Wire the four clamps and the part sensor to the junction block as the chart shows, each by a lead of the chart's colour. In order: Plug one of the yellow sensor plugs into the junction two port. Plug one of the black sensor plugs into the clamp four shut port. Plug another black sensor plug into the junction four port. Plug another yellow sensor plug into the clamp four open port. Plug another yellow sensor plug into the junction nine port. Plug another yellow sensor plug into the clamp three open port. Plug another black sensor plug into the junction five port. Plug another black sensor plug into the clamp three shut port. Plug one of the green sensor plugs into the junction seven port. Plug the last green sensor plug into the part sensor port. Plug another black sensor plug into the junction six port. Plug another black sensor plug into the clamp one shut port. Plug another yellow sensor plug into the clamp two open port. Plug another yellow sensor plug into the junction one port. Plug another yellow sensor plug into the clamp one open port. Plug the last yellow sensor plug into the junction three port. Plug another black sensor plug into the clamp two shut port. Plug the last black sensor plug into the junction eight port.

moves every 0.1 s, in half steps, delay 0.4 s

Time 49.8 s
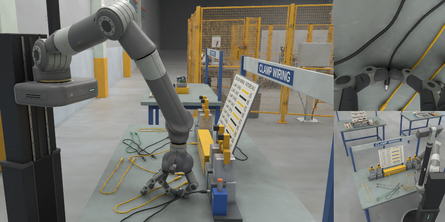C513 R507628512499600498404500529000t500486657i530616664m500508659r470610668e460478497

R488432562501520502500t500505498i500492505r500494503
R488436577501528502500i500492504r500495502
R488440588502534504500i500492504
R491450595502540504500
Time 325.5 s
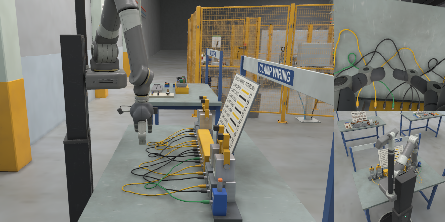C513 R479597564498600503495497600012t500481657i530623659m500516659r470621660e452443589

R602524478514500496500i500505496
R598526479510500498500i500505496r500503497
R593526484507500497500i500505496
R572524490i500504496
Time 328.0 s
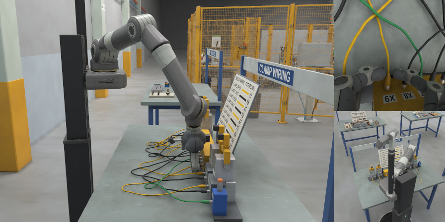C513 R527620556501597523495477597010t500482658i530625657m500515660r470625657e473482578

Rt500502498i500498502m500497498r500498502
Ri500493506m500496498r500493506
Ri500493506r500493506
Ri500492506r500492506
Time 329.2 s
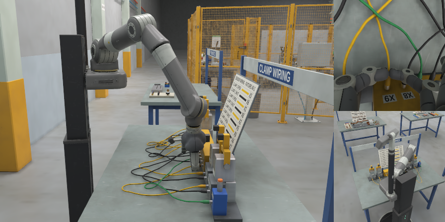C513 R527619557501597523496477597000t500487658i530611667m500509660r470611668e473481578

R512498502i500502498r500502499
R514498503i500502499r500502499
R516498502m500495497
R516496502m500494497r500499500
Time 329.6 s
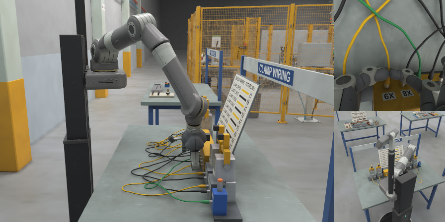C513 R527618557501597523496477597000t500487658i530613666m500508660r470614665e473481578

Rt500505497i500498501m500493496r500498501
Ri500497502r500498502
R510498502
R505498502t500506496i500498502m500491495r500497502
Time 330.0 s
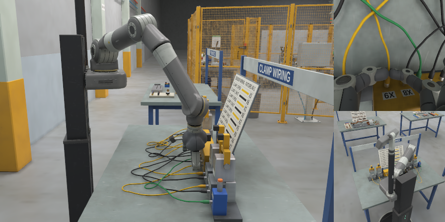C513 R528618557500597523496477597000t500486658i530615664m500509660r470615665e474481579

R501498502t500507496i500497502r500499500
R499498503i500497502m500490494r500499500
R498498501t500508495i500497502m500489493r500497502
R498498501i500497502m500488493r500496503
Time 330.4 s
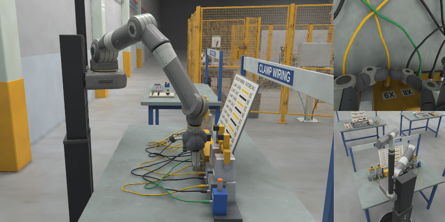C513 R528618557501597523496477597000t500486658i530613666m500509660r470613667e473481579

Rt500509495i500497502r500495503
Ri500497502m500487492r500496502
Rt500509494
Rt500506496i500503498m500492494r500504498
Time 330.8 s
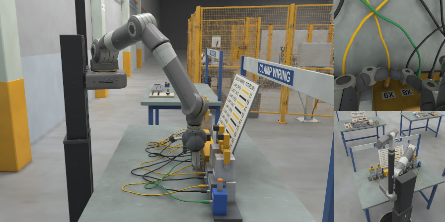C513 R528618557501597523496477597000t500487658i530609669m500508660r470610668e473481579

R498498501500502500500t500500498i500512491m500501498r500512492
Rt500496500i500516489m500507500r500517488
Rt500495500i500513490m500508501r500514489
Rt500495500i500508494
R497496499t500497500
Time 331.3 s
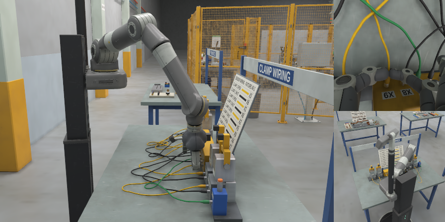C513 R528618557501597523497477597000t500486658i530611668m500509660r470611667e473481579

R485478500t500499500m500501500
R466456502r500503497
R435444506496500502500
R410444513492500501500t500497500m500503500
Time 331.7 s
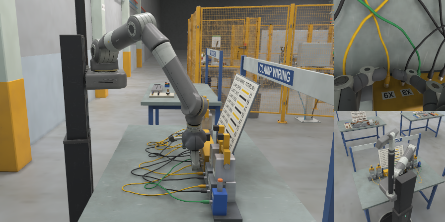C513 R527618557501597523497477597012t500481658i530625657m500516660r470623659e473480578

R399452518488498503500e457408525
R395460519486498504500m500503500e462416532
R392464518486498502500e461422535
R390464517486498502500e459428537
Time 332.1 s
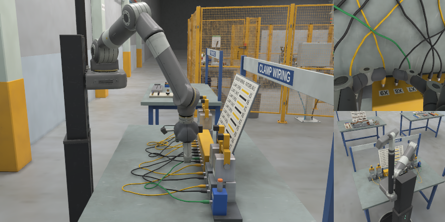C513 R514607558501598519497481598013t500481658i530625657m500517660r470622659e465464580

R391464519486498504500e460434539
R392466518486498504500
R395468519488500503500
R399474518493500503500
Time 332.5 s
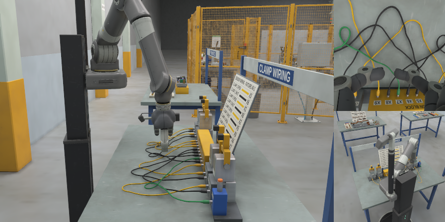C513 R490599563500600507495493600018t500478658i530625657m500520660r470622659e455446588

R421488515
R449502507
R477508503
R494504501
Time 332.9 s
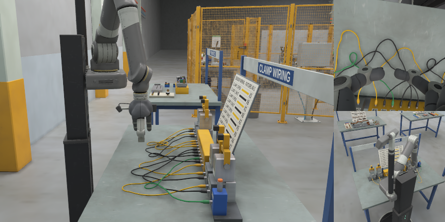C513 R467592567498600498495502600018t500478658i530625657m500520660r470622659e445434596

hold
hold
hold
hold
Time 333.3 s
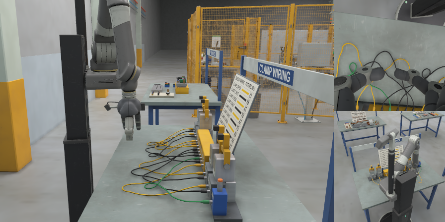C513 R460593569498600498495501600018t500478658i530625657m500520660r470622659e441434595

hold
hold
hold
hold
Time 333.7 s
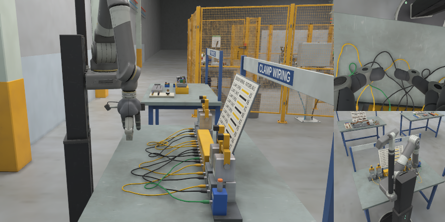C513 R460592569498600499495501600018t500478658i530625657m500520660r470622659e442434595

hold
hold
hold
hold
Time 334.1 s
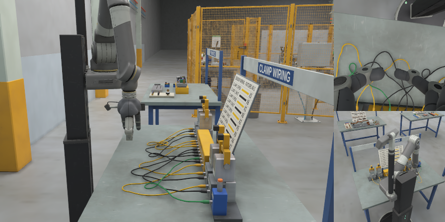C513 R460592569498600499495501600018t500478658i530625657m500520660r470622659e442434595

done
